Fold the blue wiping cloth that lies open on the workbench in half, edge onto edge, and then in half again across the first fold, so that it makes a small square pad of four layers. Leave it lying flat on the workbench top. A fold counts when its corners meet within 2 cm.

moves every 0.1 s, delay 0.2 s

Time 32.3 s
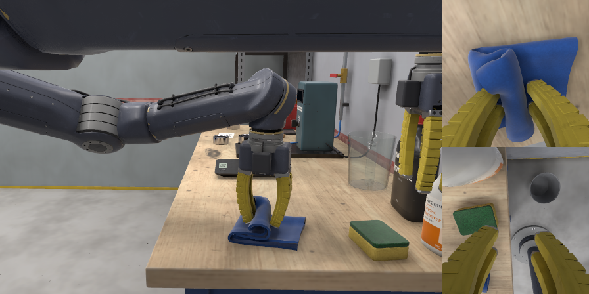C512 R574539370500600500484500401045e558485285 L521571409500600500596500471030e439527428

L520489494
L520483494500500499512
L516476495
L509471498501500500534
L502465502e505473508
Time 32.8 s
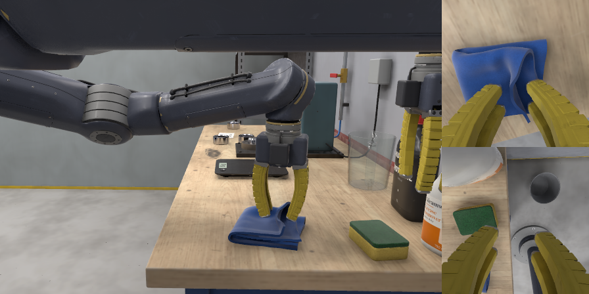C512 R574539370500600500484500401045e558485285 L529565406500600499596500471030e445521422

L496461506500500500535e500468518
L490460510e495470524
L487462511
L489468508
L492477505
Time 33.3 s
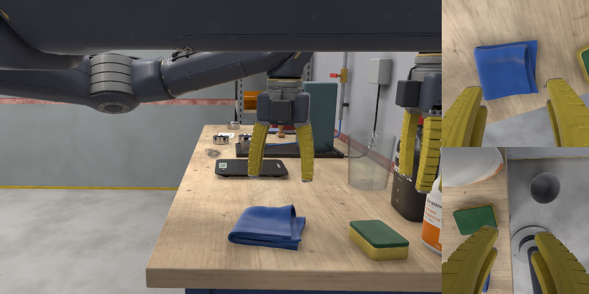C512 R574539370500600500484500401045e558485285 L528546409500600500596500471077e447507427

L496488503
L499496501
hold
hold
L501509505500500500460
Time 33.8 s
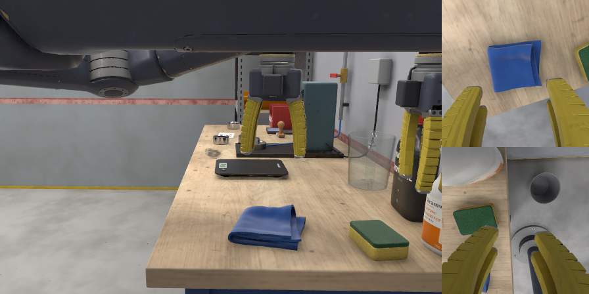C512 R574539370500600500484500401045e558485285 L525537411500600500596500471077e445499433

L503519509500500500460
L505528512500500500460
L506532513
L507536513500500499460
L507536512500500499466
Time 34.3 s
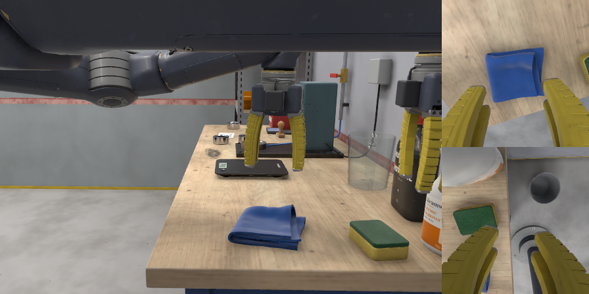C512 R574539370500600500484500401045e558485285 L527546415499600500596501471064e445504431

L505533508
L504529504
L505526501
L507524500
L507521500
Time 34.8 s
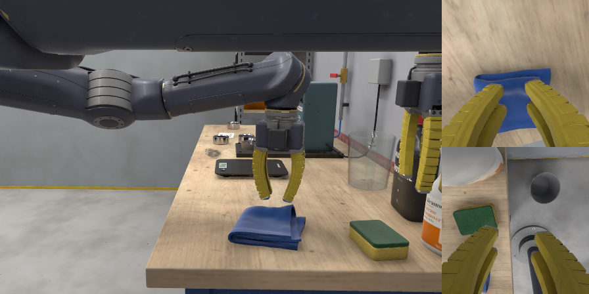C512 R574539370500600500484500401045e558485285 L530564419499600499596500471026e445515427

L506517500
L505511499
L503508499
hold
L500502500
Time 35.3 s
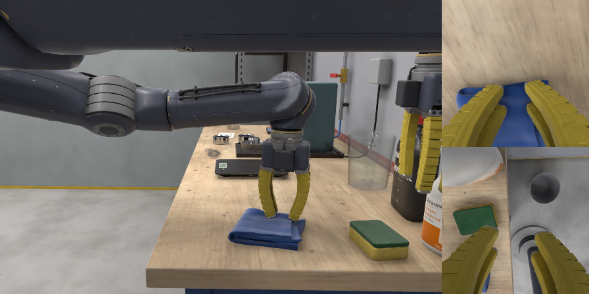C512 R574539370500600500484500401045e558485285 L533572419500600499596500471026e447517421

hold
hold
L500496499
L501489499500500500509
L500480499
L499473498500500500525
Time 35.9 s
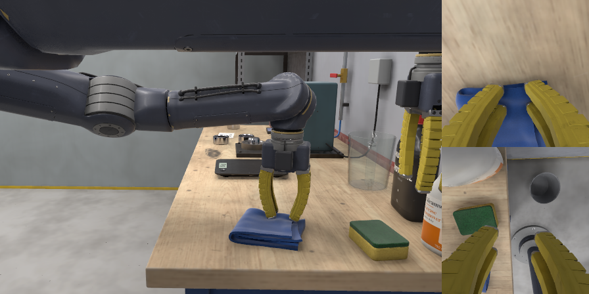C512 R574539370500600500484500401045e558485285 L533572419500600500596500471026e447518421

L497466497
L495462495500500500521
L493460494
L492462493
L495468495
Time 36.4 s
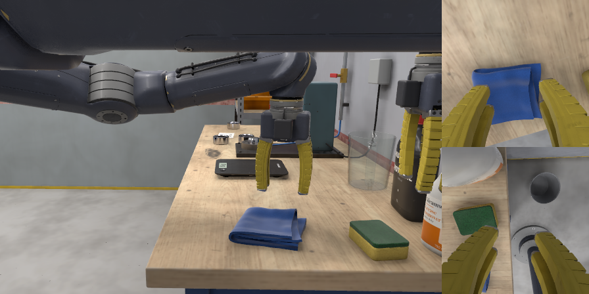C512 R574539370500600500484500401045e558485285 L532555417501600500596499471061e447512425

L497477497
L499488499
hold
L500500500
hold
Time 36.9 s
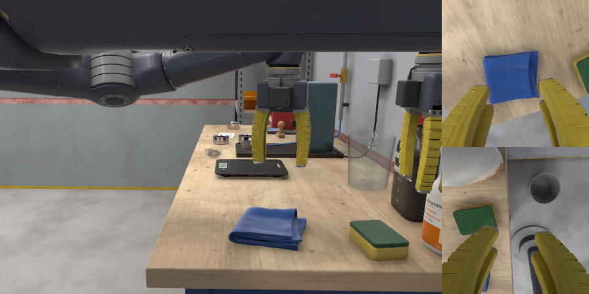C512 R574539370500600500484500401045e558485285 L530543415501600500596499471061e446504429

hold
hold
hold
hold
hold
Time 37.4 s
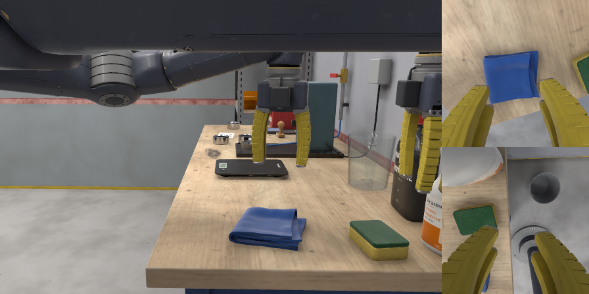C512 R574539370500600500484500401045e558485285 L530543415500600500596500471061e447503429

hold
hold
hold
hold
hold
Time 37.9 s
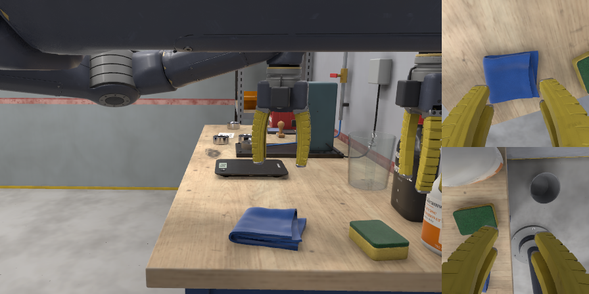C512 R574539370500600500484500401045e558485285 L530543415500600500596500471061e447503429

done
